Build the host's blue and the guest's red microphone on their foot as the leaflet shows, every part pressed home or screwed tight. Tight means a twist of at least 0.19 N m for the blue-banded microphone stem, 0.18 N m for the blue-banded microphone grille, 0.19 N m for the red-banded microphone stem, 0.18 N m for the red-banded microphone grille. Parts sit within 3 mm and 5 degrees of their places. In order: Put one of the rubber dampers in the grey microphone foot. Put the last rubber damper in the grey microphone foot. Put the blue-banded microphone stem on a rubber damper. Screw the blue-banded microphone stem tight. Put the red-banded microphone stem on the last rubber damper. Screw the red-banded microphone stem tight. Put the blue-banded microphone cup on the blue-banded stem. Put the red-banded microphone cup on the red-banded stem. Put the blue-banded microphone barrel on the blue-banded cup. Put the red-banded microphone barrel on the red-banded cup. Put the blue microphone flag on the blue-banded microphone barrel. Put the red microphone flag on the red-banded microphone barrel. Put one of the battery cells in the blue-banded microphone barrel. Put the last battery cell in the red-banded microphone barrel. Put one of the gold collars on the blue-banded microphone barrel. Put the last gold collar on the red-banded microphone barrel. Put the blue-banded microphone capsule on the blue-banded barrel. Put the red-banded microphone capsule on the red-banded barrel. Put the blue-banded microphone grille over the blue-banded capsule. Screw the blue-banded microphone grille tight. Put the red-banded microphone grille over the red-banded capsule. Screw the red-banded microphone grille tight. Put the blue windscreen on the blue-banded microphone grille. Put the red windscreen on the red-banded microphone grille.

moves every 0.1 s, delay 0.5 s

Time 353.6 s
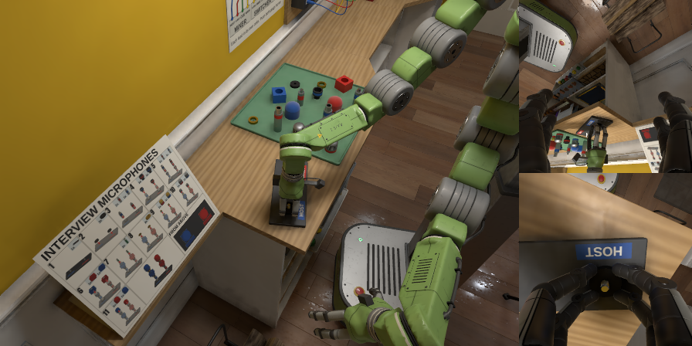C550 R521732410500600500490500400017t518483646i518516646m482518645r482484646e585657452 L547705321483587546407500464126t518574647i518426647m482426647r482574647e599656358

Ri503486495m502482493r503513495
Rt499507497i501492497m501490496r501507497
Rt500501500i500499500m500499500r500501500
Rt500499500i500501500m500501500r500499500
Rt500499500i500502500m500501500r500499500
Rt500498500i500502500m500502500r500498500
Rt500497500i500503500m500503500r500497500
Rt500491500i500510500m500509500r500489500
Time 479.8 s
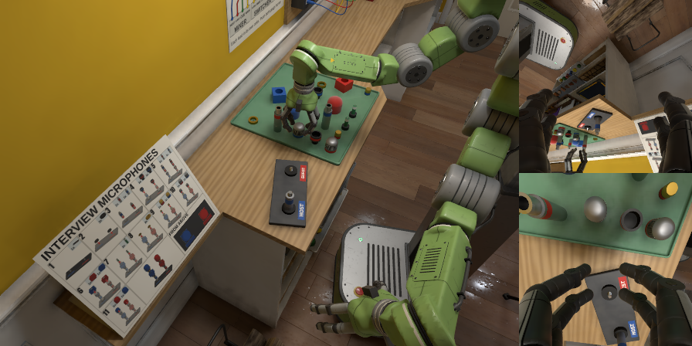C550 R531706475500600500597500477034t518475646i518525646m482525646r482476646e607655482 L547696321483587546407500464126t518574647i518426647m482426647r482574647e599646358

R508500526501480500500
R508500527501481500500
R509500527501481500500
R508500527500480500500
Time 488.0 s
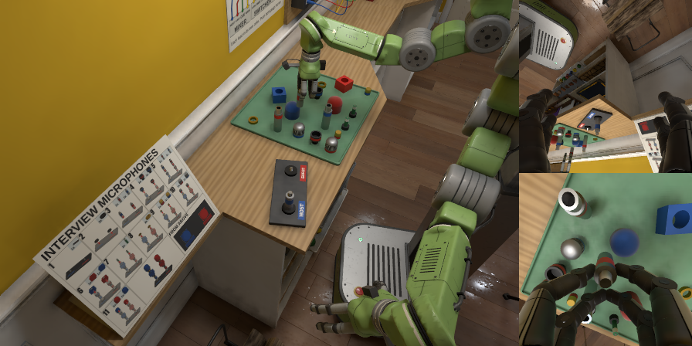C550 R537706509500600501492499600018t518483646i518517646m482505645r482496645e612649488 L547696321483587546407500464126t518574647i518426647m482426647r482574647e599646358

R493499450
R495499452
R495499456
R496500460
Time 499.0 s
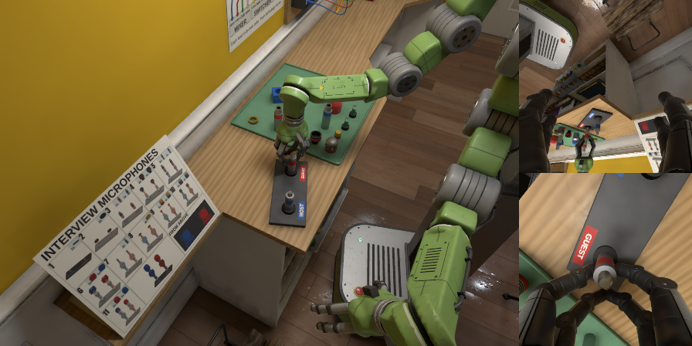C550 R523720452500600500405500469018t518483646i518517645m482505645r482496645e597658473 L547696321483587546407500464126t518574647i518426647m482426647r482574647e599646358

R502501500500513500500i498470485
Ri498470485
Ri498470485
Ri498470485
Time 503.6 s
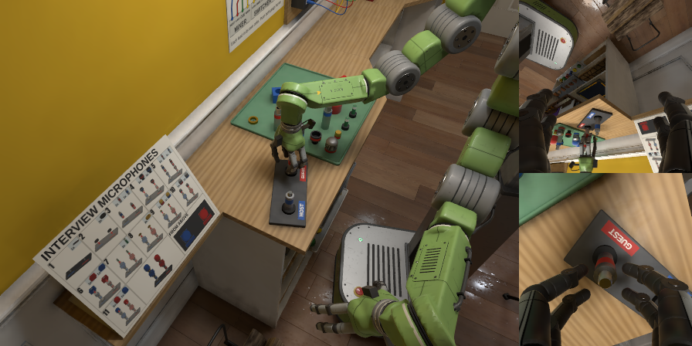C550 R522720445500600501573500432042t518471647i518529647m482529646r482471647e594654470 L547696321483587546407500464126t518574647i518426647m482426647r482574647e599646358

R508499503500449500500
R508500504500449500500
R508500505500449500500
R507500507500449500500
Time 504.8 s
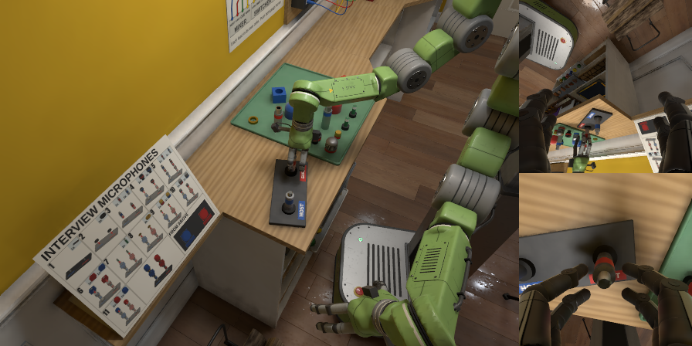C550 R529720449500600500502500600042t518471647i518529647m482529646r482471647e602654473 L547696321483587546407500464126t518574647i518426647m482426647r482574647e599646358

R499499504500478500500
hold
hold
Rt500501500i500499500m500499500r500502500
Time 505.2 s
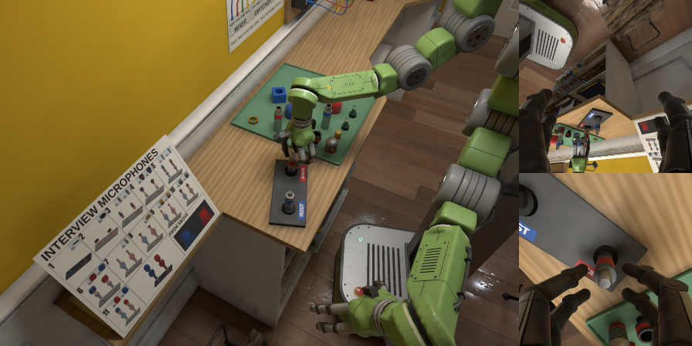C550 R527720451500600500435500576042t518471647i518529647m482529646r482471647e601652474 L547696321483587546407500464126t518574647i518426647m482426647r482574647e599646358

Rt500505500i500495500m500495500r500506500
Rt500505500
Rt500505500i500495500m500495500r500506500
Rt500505500i500495500m500495500r500506500
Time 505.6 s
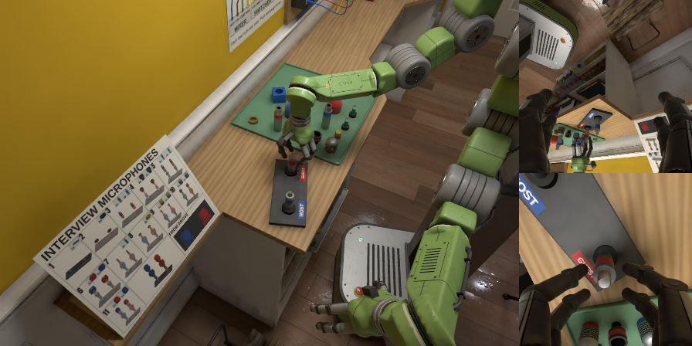C550 R527720452500600500422500562041t518471647i518529647m482529646r482472647e601651474 L547696321483587546407500464126t518574647i518426647m482426647r482574647e599646358

Rt500505500i500495500m500495500r500506500
Rt500505500i500495500m500495500r500506500
Rt500505500i500495500m500495500r500506500
Rt500500499i500495500m500495500r500506500
Ri500499500m500495501r500506500
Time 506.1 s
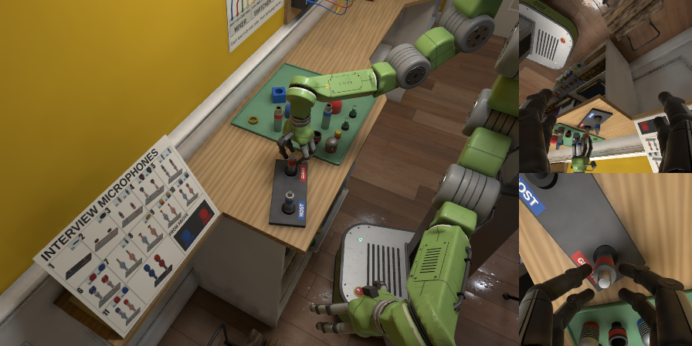C550 R527720452500600500422500563029t518478647i518523647m482523646r482479647e601651474 L547696321483587546407500464126t518574647i518426647m482426647r482574647e599646358

Rt500500499i500500499m500495500r500506499
Rm500495500r500506500
Rt500500501m500494500r500506500
Rm500495500r500505500
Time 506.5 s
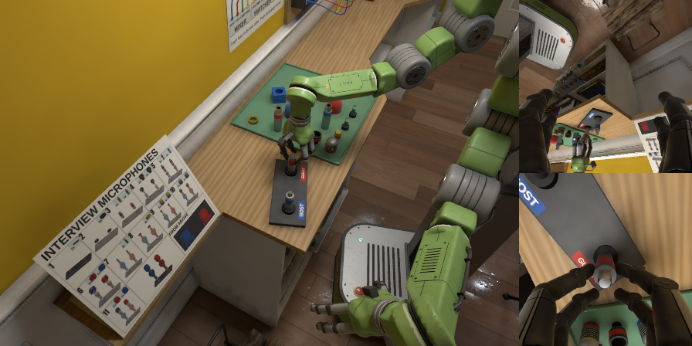C550 R527720452500600500422500563022t518481647i518519647m482517646r482486647e601651474 L547696321483587546407500464126t518574647i518426647m482426647r482574647e599646358

Rm500494500
R501500500500502500500t500500499m500494499
R502500500500506500500t500508497i500492498m500491496r500509496
R503499499500512501500t500515494i500482493m500483490r500519490
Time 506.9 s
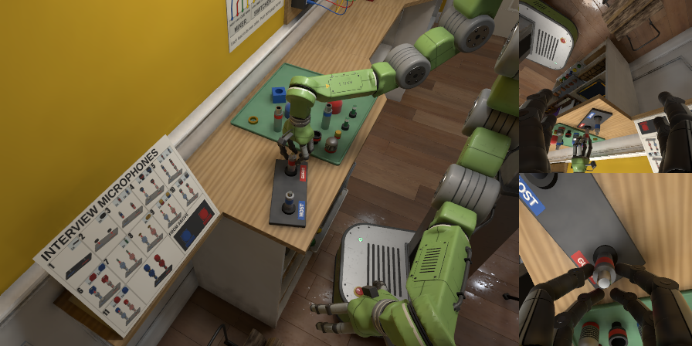C550 R527720452500600500422500563024t518480647i518519646m482512647r482492647e601651474 L547696321483587546407500464126t518574647i518426647m482426647r482574647e599646358

R503499499500517501500t500520492i500474488m500475485r500527484
R503499499500519500500i500474488
R503498498499520500500
R503498498499520500500
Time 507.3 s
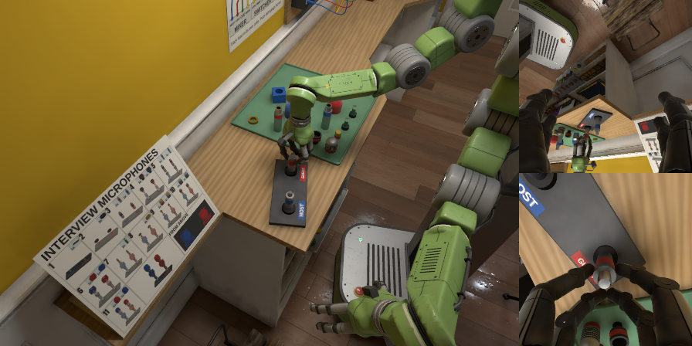C550 R527720452500600500425500566023t518480646i518519646m482507647r482494647e601651474 L547696321483587546407500464126t518574647i518426647m482426647r482574647e599646358

R503499498500520500500
R502499499500514500500
hold
hold
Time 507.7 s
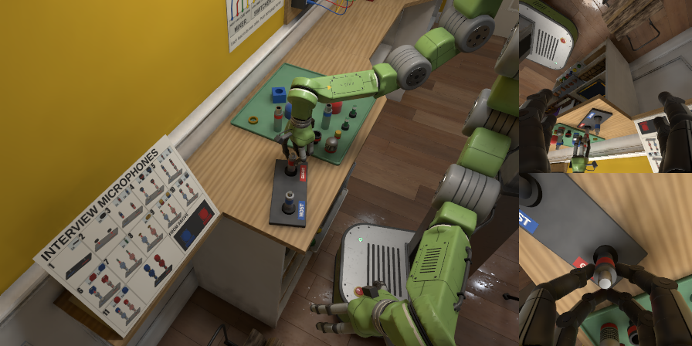C550 R528720451500600500445500583019t518483646i518518646m482506646r482496646e602652474 L547696321483587546407500464126t518574647i518426647m482426647r482574647e599646358

hold
R501499500500506501500
R502500498500514501500
R502501498500518500500
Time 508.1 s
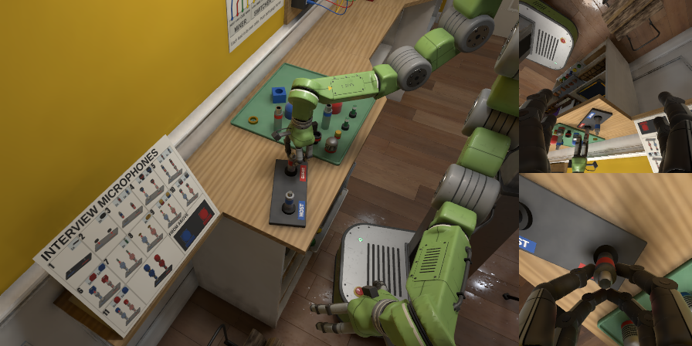C550 R528720450500600500463500593019t518483646i518518646m482506646r482496646e602653473 L547696321483587546407500464126t518574647i518426647m482426647r482574647e599646358

R502501498500519500500
R502502497500520500500
R501502497500520500500
R501501498500519500500
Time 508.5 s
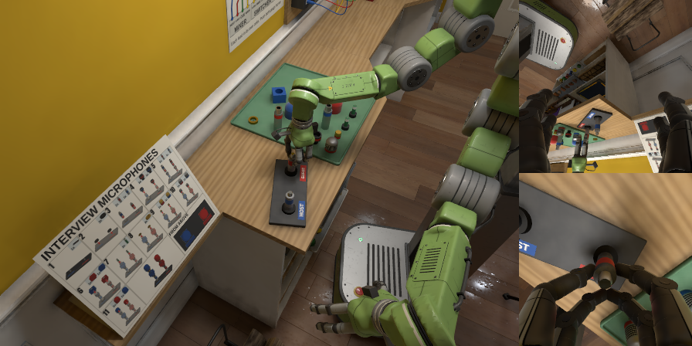C550 R528720450500600500472500596019t518483646i518518646m482506646r482496646e602653473 L547696321483587546407500464126t518574647i518426647m482426647r482574647e599646358

R501501498500519500500
R501501497500520499500
R501501497500520499500
R500502498500519500500
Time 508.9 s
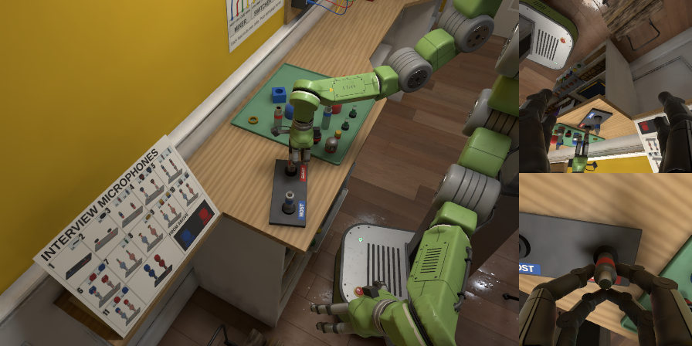C550 R528721449499600500501500600019t518483646i518518646m482506646r482496646e602654473 L547696321483587546407500464126t518574647i518426647m482426647r482574647e599646358

R500501498500519500500
R500501498499519500500
R500501498499519500500
R500501498500519500500
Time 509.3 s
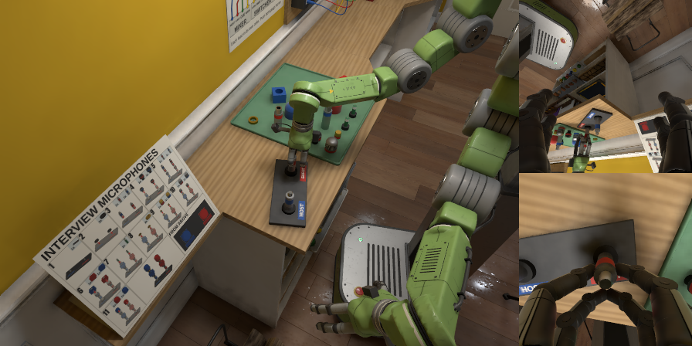C550 R528721447500600501530500595019t518483646i518518646m482506646r482496646e601654472 L547696321483587546407500464126t518574647i518426647m482426647r482574647e599646358

R499501498500520500500
R499501498500520500500
R499501498500519499500
R499501498499519499500
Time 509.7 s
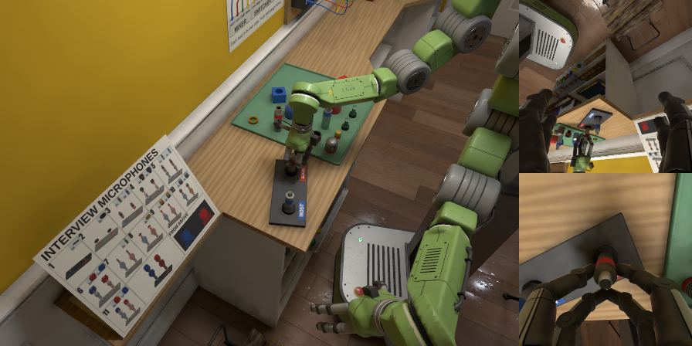C550 R528721446499600500556500583019t518483646i518518646m482506646r482496646e601655472 L547696321483587546407500464126t518574647i518426647m482426647r482574647e599646358

R499501499499519500500
R498501499500519500500
R498501499500519500500
R498501499500519500500
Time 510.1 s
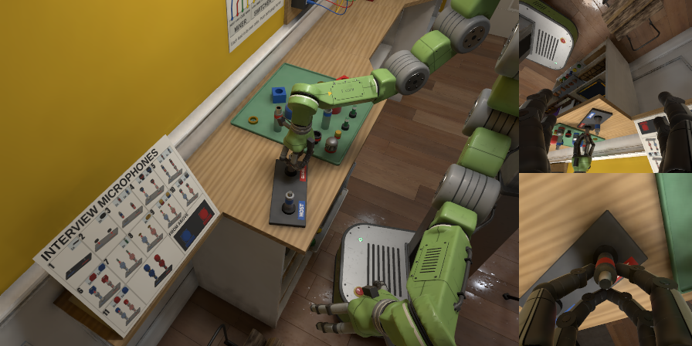C550 R527721445500600501577500563019t518483646i518518646m482506646r482496646e600655471 L547696321483587546407500464126t518574647i518426647m482426647r482574647e599646358

R498501499500520500500
R498501499499520500500
R498501500499519500500
R498501500500519500500
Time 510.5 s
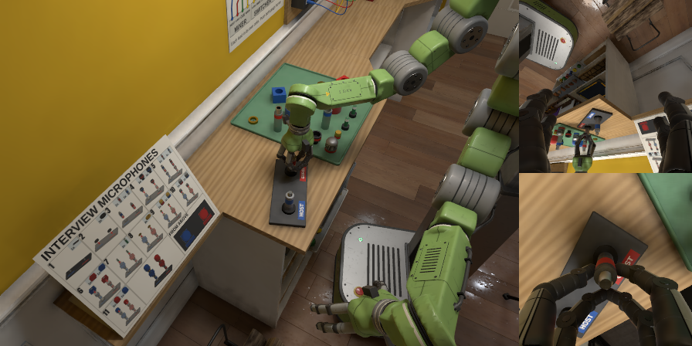C550 R526721444500600501592500538019t518483646i518518646m482506646r482496646e598655470 L547696321483587546407500464126t518574647i518426647m482426647r482574647e599646358

R498501500500519500500
R498501500500519500500
R498501501499519500500
R498501501499519500500
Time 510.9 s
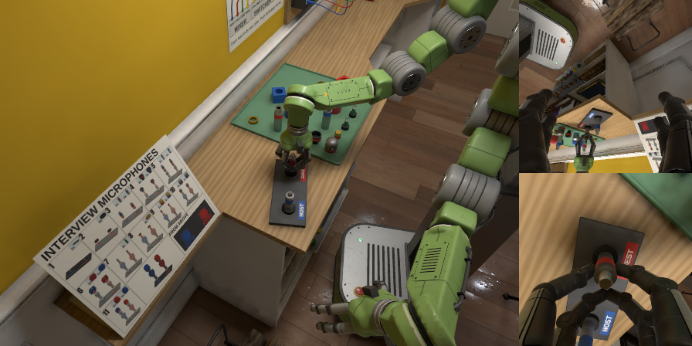C550 R525721444500600500600500510019t518483646i518518646m482506646r482496646e597655470 L547696321483587546407500464126t518574647i518426647m482426647r482574647e599646358

R498501501500519500500
R498501501500519500500
R498500502499520500500
R498501502499520500500
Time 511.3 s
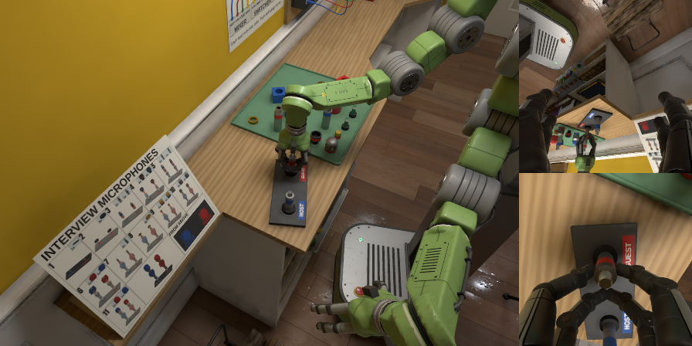C550 R524721444500600501598500481019t518483646i518518646m482506646r482496646e596654470 L547696321483587546407500464126t518574647i518426647m482426647r482574647e599646358

R498501502500519500500
R498501502500519500500
R499501502500519501500
R499500503500519501500
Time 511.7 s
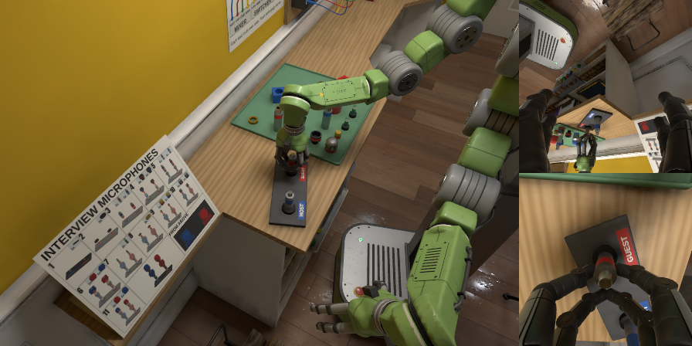C550 R523721444500600500589500453019t518483646i518518646m482506646r482496646e595654470 L547696321483587546407500464126t518574647i518426647m482426647r482574647e599646358

R499501503499519500500
R499501503499520500500
R499501503500520500500
R499501503500519500500
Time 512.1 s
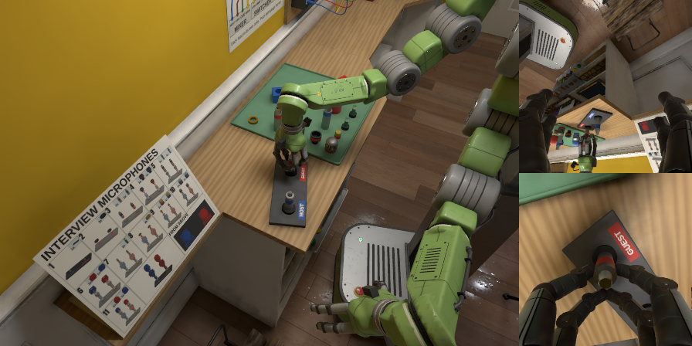C550 R522721445500600501571500430019t518483646i518518646m482506646r482496646e594654470 L547696321483587546407500464126t518574647i518426647m482426647r482574647e599646358

R500501503500519500500
R500501503500519500500
R500500503500519500500
R500500504500520501500
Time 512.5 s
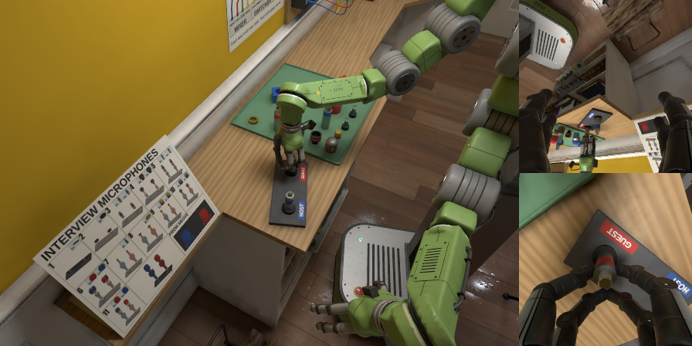C550 R521721446500600500548500412019t518483646i518518646m482506646r482496646e593654470 L547696321483587546407500464126t518574647i518426647m482426647r482574647e599646358

R500501504500520501500
R501501504500519500500
R501500504500519500500
R501501504500520501500
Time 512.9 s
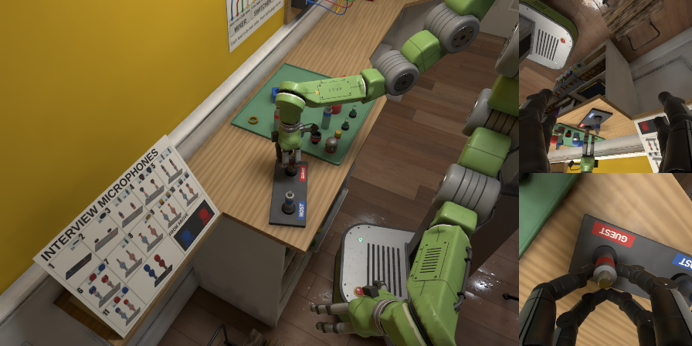C550 R520721447501600500521500402019t518483646i518517646m482506646r482496646e593655470 L547696321483587546407500464126t518574647i518426647m482426647r482574647e599646358

R501501504500520501500
R502501503500519500500
R502501503500519500500
R502501504500520500500
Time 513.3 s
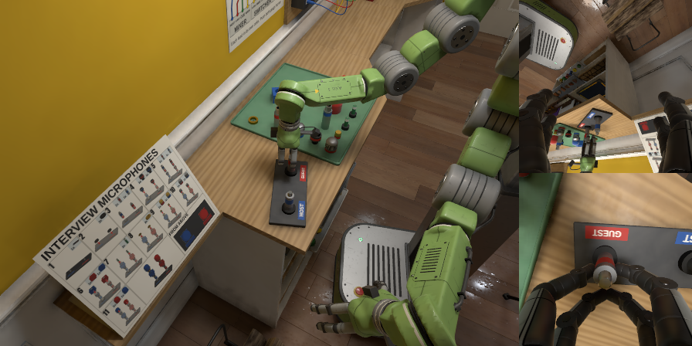C550 R520721448501600500492500400019t518483646i518517646m482506646r482496646e593655471 L547696321483587546407500464126t518574647i518426647m482426647r482574647e599646358

R502500504500520500500
R502500503500519501500
R503501503500519501500
R503501503500519500500
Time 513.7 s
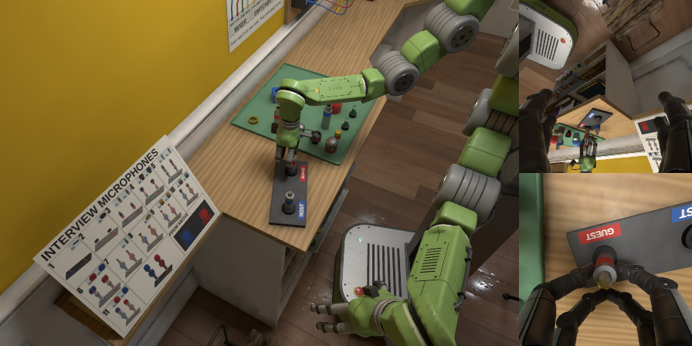C550 R520721449501600500463500407019t518483646i518517646m482506646r482496646e594656472 L547696321483587546407500464126t518574647i518426647m482426647r482574647e599646358

R503501503500520500500
R503501503500520500500
R503500502500519501500
R503501502500519501500
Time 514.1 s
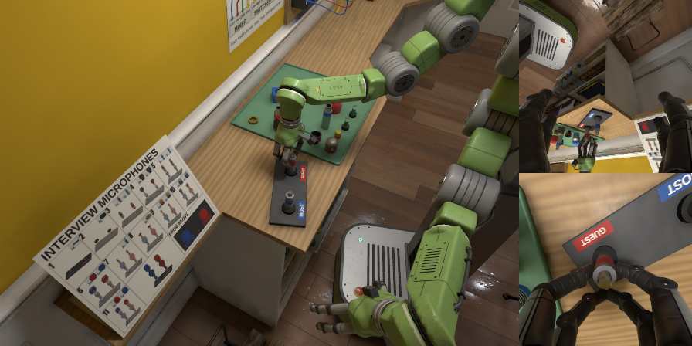C550 R521721451500600500438500421019t518483646i518517646m482506646r482496646e595657472 L547696321483587546407500464126t518574647i518426647m482426647r482574647e599646358

R504501502500519500500
R504501502500520500500
R504501502500520500500
R504500502500519500500
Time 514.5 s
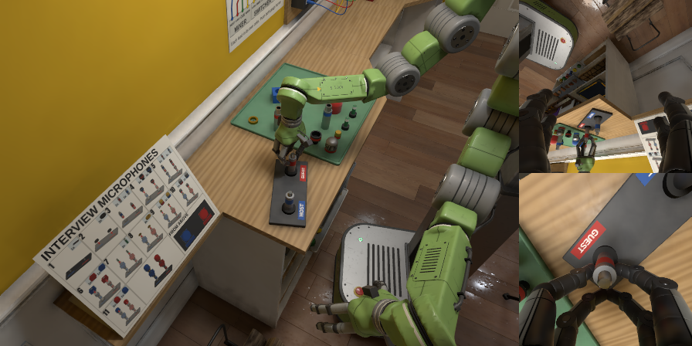C550 R521721452500600500418500443019t518482646i518517646m482506646r482496646e596657473 L547696321483587546407500464126t518574647i518426647m482426647r482574647e599646358

R504501501500519500500
R504501501500520500500
R504501501500520500500
R504501501500519501500
